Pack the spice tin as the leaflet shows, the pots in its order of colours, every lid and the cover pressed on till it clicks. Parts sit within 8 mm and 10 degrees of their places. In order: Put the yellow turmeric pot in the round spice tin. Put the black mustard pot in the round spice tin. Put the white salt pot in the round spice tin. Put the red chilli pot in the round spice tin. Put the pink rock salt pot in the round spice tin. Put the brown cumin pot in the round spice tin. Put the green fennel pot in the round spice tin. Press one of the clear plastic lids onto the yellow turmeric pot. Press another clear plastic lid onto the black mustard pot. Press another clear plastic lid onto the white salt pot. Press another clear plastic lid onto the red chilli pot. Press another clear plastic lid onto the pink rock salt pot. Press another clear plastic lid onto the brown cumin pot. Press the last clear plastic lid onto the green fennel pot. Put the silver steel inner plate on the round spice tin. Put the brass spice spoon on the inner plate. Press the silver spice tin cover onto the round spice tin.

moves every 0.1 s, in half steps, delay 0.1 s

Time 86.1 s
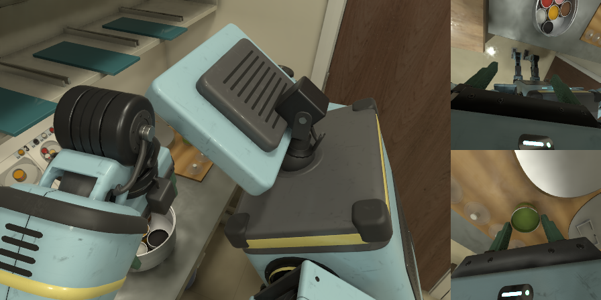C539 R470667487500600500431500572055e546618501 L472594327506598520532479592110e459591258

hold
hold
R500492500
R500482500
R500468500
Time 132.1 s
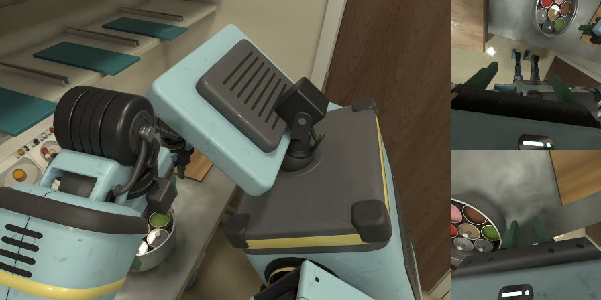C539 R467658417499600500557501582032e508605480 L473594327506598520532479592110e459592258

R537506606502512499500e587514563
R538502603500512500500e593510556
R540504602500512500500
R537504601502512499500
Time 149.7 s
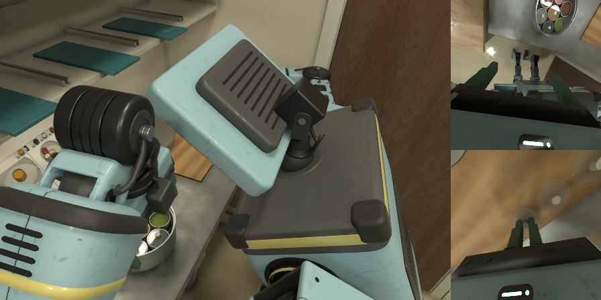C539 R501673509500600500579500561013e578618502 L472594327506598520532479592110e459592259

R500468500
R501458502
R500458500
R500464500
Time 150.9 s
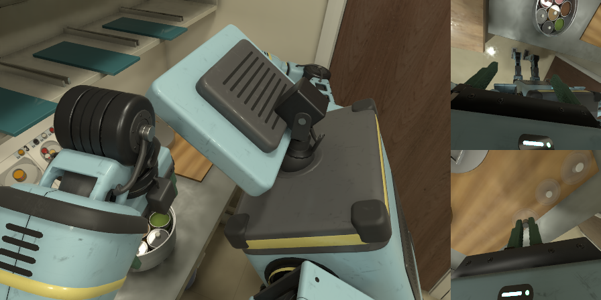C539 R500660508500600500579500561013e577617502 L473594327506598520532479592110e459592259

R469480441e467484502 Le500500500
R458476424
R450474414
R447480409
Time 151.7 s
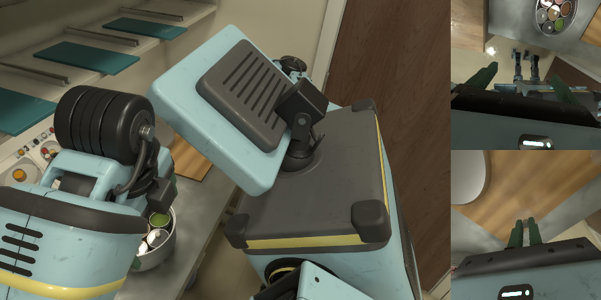C539 R481653475500600500579500561013e555610502 L472594327506598520532479592110e459592259

R450502406
R448502406
R448502406
R447502407
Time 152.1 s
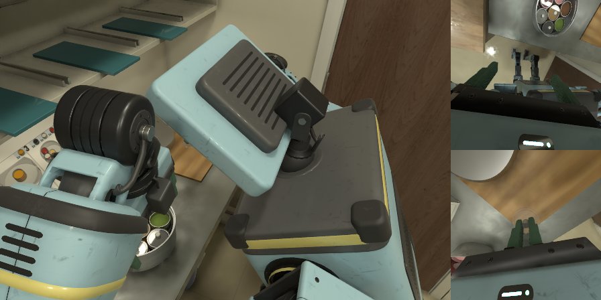C539 R470653455500600500579500561013e537607497 L473594327506598520532479592110e459592259

R445500408
R445500408e417486447
R447498407e418482438
R448496406e423486434
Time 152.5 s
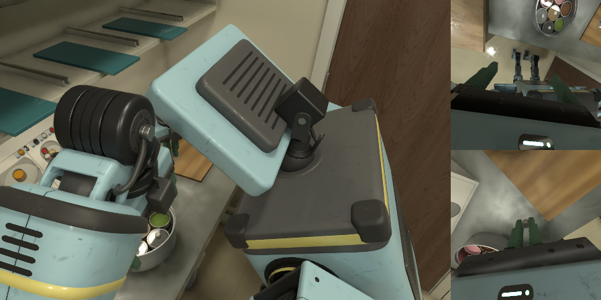C539 R459653435500600500579500561013e518604487 L472594327506598520532479592110e459591259

R450498406e428492431
R448498406e433494427
R447500409e438496423
R448502406e439500414
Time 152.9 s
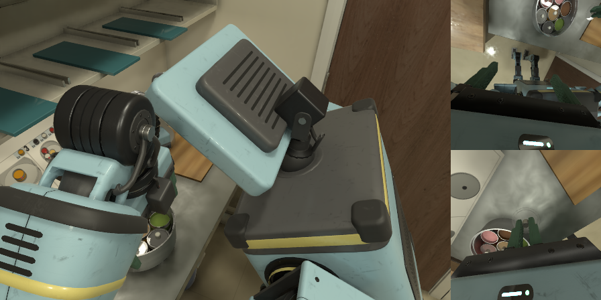C539 R448652414500600500579500561013e502602472 L472594327506598520532479592110e459591259

R450500404e446498411
R452500409e452498409
R456502420e464500419
R465504437
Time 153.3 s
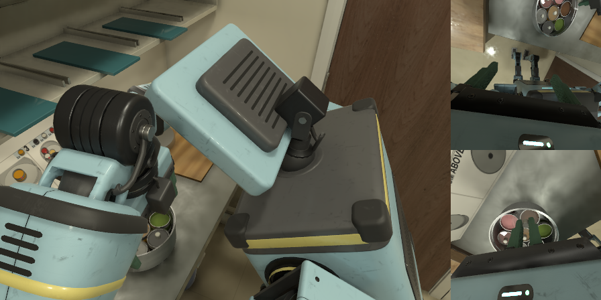C539 R437652395500600500579500561013e490602453 L473594327506598520532479592110e459591258

R472502451
R481500467
R490500480
R495500491
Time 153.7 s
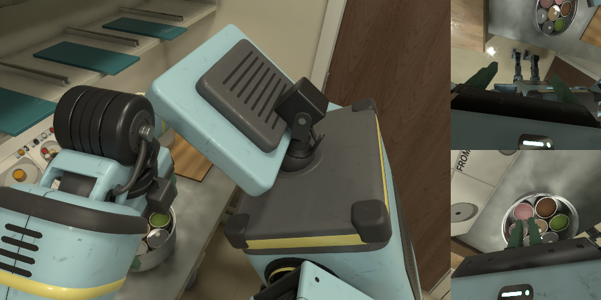C539 R432653385500600500579500561013e486602441 L472594327506598520532479592110e459591258

hold
hold
R500500500
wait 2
R499512498
R499524496
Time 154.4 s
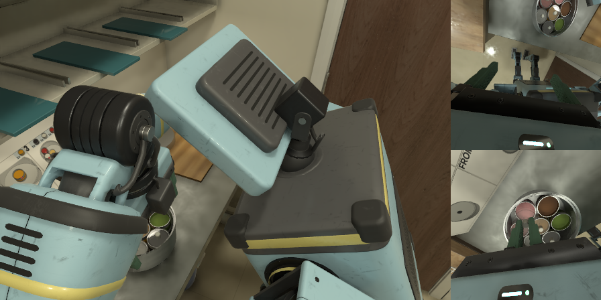C539 R431653384500600500579500561013e485603439 L472594327506598520532479592110e459591258

R499538498
R500544500
R500538500
R499522498
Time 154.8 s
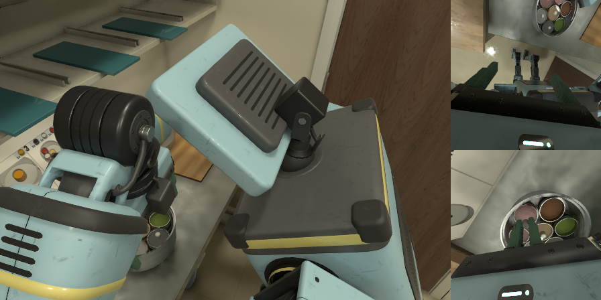C539 R431661384500600500579500561013e485607440 L472594327506598520532479592110e459591258

R500512500
hold
hold
hold
hold
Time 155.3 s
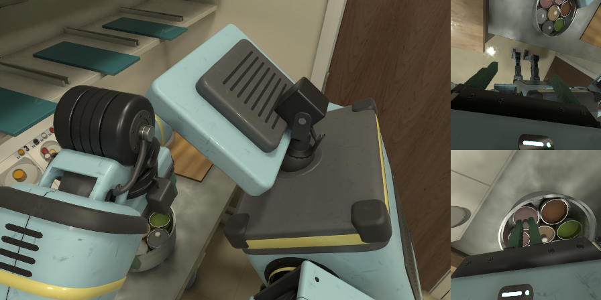C539 R431664384500600500579500561013e484609440 L472594327506598520532479592110e459591258

R498502501
R499504503
R499506503
R499508503
R498512501e500502500
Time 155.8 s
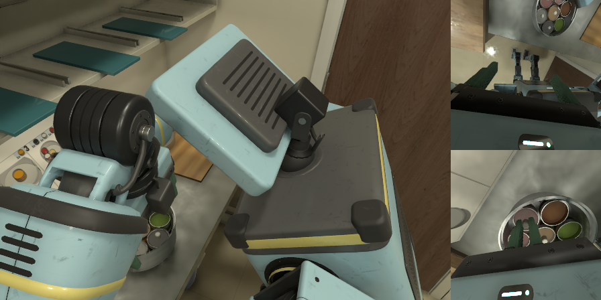C539 R431665384500600500579500561013e484609440 L472594327506598520532479592110e459591258

R500516500e500500500
R500510500
hold
R499500503
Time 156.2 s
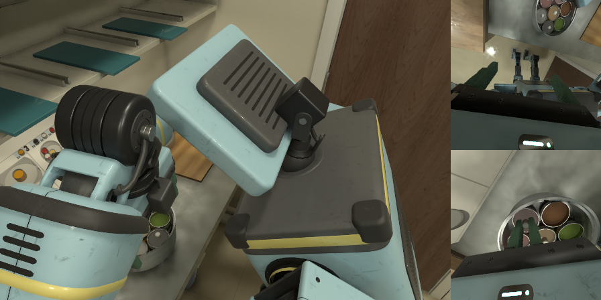C539 R431666384499600500579501561013e484609440 L473594327506598520532479592110e459591259

R499490503
R500486500
R501488497
R501494497
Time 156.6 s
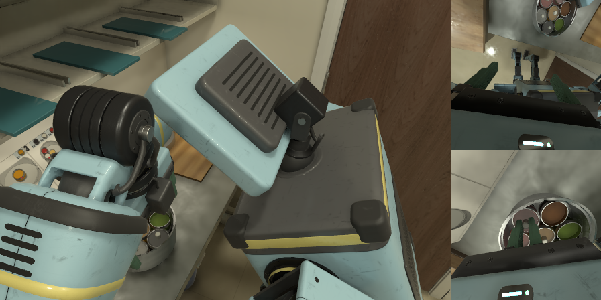C539 R431664385500600500579500561013e485608440 L472594327506598520532479592110e459592259

R500496500
hold
hold
hold
R500508500
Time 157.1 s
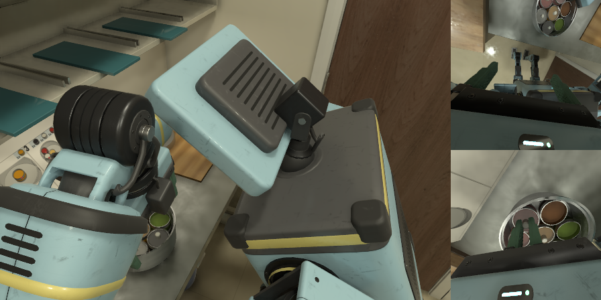C539 R431663384500600500579500561013e485608440 L472594327506598520532479592110e459592259

R500514500
R500514500
R500506500500500500514
R500502500
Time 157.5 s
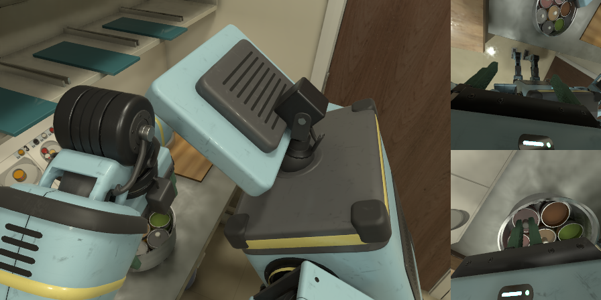C539 R431666384500600500579500561013e484609440 L472594327506598520532479592110e459592259

hold
hold
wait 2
R500490500
R498478501
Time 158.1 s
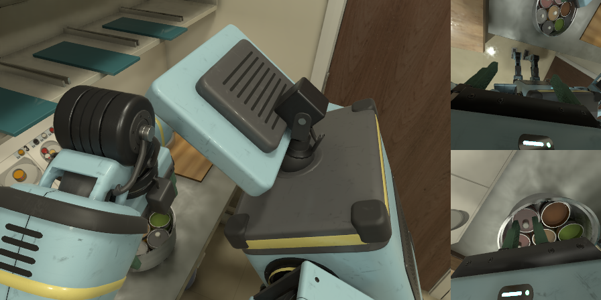C539 R431666384500600500579500561027e484609440 L472594327506598520532479592110e459592259

R498462501
R504456505500500500505
R514462520
R523472538
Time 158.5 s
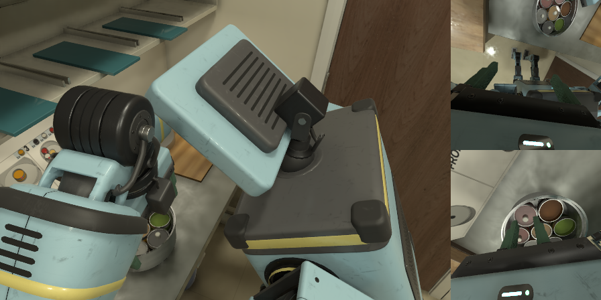C539 R431658385500600500579500561032e485606440 L472594327506598520532479592110e459592259

R536486565e528482571
R546494585
R550500594
R549506593
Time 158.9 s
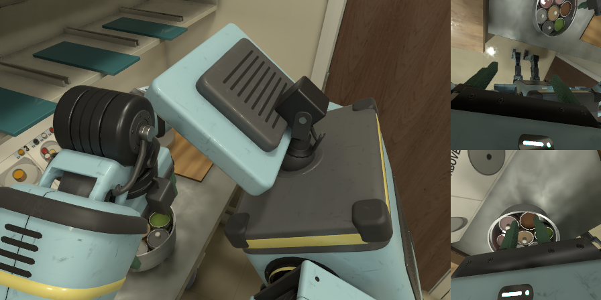C539 R439655400499600500579501561032e491602454 L472594327506598520532479592110e459591258

R547506593
R550504594e562502581
R554504595e566500575
R555506592e571504571
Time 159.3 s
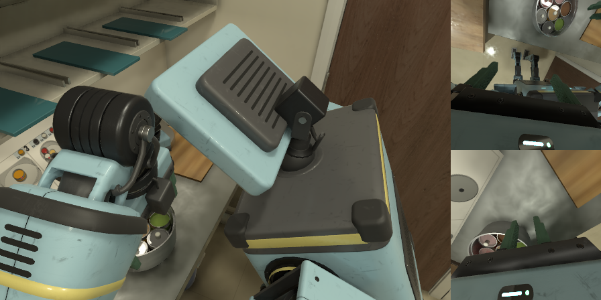C539 R450656420499600500579501561032e503604473 L472594327506598520532479592110e459591258

R556508594e576508567
R552504596
R550504596
R550504596
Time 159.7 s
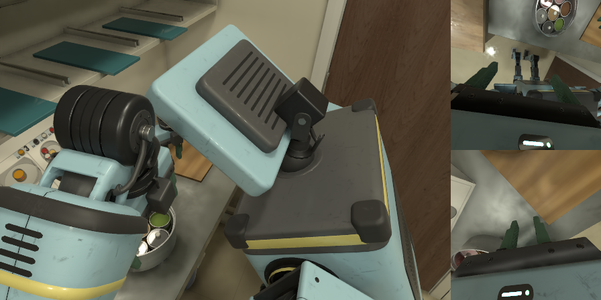C539 R462657441499600500579501561032e519605488 L473594327506598520532479592110e459592259

R550504594
R551506592
R553508593e584510529
R553506593e587506524
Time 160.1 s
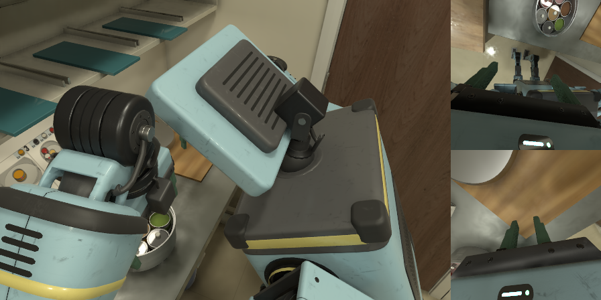C539 R473658461499600500579501561032e538609498 L472594327506598520532479592110e459592259

R552504594
R552504596
R550504596
R552506594
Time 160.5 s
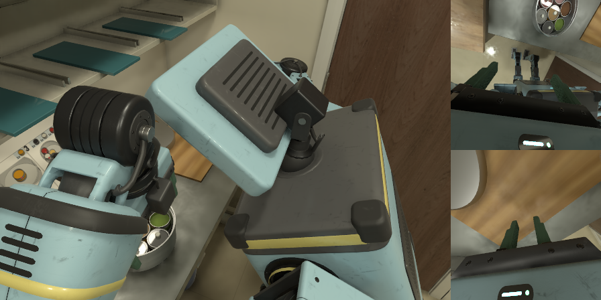C539 R485659484499600499579501561032e560613503 L472594327506598520532479592110e459592258

R552506594
R552504594
R550504596
R548506595
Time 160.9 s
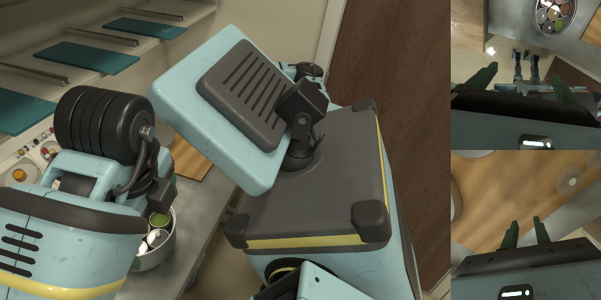C539 R495660502499600499579501561032e570615503 L473594327506598520532479592110e459592258

R547508587
R543512578
R535518562502500499500
R524522544
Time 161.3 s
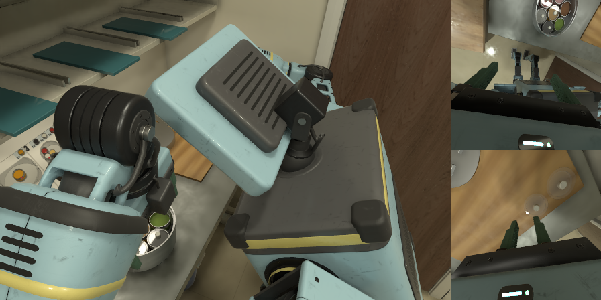C539 R505663519500600499579501561032e579617502 L473594327506598520532479592110e459592258

R515522527
R505518513
hold
hold
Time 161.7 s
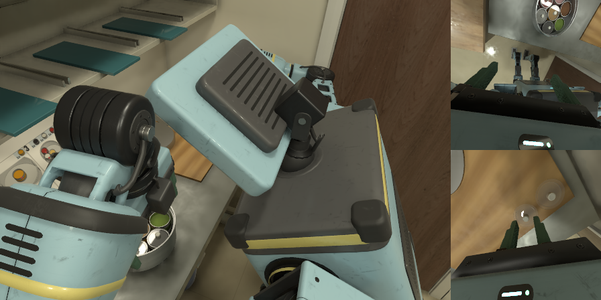C539 R508667525500600500579500561032e581618502 L472594327506598520532479592110e459592258

R499500498
hold
hold
hold
R500506500
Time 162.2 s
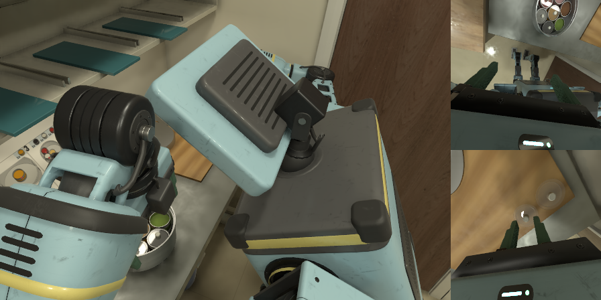C539 R507667524500600500579500561032e581618502 L472594327506598520532479592110e459592258

R498514501
R498522501
R498526501
R500520500
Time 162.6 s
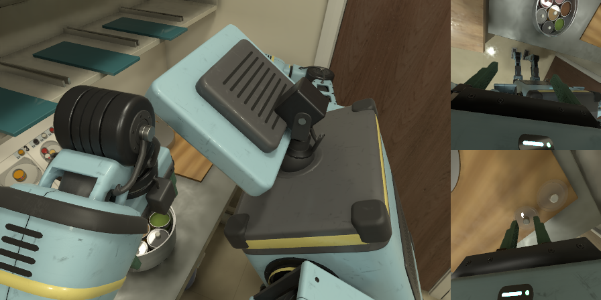C539 R507670525500600500579500561032e581618502 L472594327506598520532479592110e459592259

R500512500
hold
R500502500
R500500500500500500475
